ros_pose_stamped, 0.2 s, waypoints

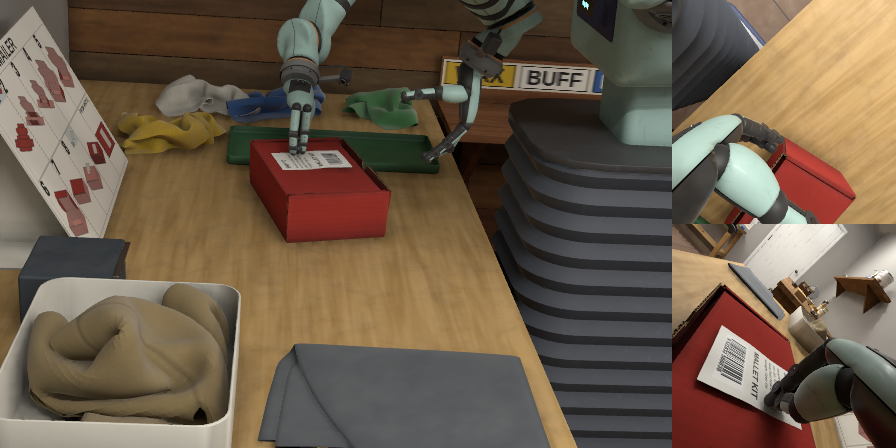R 502 -85 86, 3 31 -95, 10 95 31, 0, tips 11 42 102, 17 35 103, 4 43 105. L 340 83 187, 90 10 -42, 42 5 91, 81, tips 13 11 103, 18 -89 104, 3 -90 106. Base. Camera 569 1490 645, -8 -91 -40, -100 5 7
right_pose: {position: {x: 0.5021, y: -0.0851, z: 0.0856}, orientation: {x: 0.052, y: 0.986, z: 0.156, w: 0.009}}
right_gripper: {position: 0.0000}
right_thumb: {thumb_x: 0.0109, thumb_y: 0.0420, thumb_z: 0.1016}
right_index: {index_x: 0.0174, index_y: 0.0350, index_z: 0.1027}
right_middle: {middle_x: 0.0036, middle_y: 0.0428, middle_z: 0.1052}
left_pose: {position: {x: 0.3397, y: 0.0834, z: 0.1875}, orientation: {x: 0.563, y: 0.629, z: 0.399, w: 0.358}}
left_gripper: {position: 0.0806}
left_thumb: {thumb_x: 0.0127, thumb_y: 0.0106, thumb_z: 0.1031}
left_index: {index_x: 0.0177, index_y: -0.0890, index_z: 0.1042}
left_middle: {middle_x: 0.0030, middle_y: -0.0898, middle_z: 0.1056}
base: {forward: 0.0000, left: 0.0000, turn_left: 0.000}

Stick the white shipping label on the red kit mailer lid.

right_pose: {position: {x: 0.4917, y: -0.0847, z: 0.0830}, orientation: {x: 0.055, y: 0.986, z: 0.155, w: 0.008}}
right_gripper: {position: 0.0007}
right_thumb: {thumb_x: 0.0144, thumb_y: 0.0541, thumb_z: 0.0956}
right_index: {index_x: 0.0161, index_y: 0.0287, index_z: 0.0990}
right_middle: {middle_x: 0.0037, middle_y: 0.0347, middle_z: 0.1013}
left_pose: {position: {x: 0.3400, y: 0.0838, z: 0.1873}, orientation: {x: 0.563, y: 0.629, z: 0.399, w: 0.358}}
left_thumb: {thumb_x: 0.0127, thumb_y: 0.0105, thumb_z: 0.1035}
left_index: {index_x: 0.0177, index_y: -0.0891, index_z: 0.1047}
left_middle: {middle_x: 0.0031, middle_y: -0.0900, middle_z: 0.1056}
base: {forward: 0.0006, left: -0.0006, turn_left: 0.000}
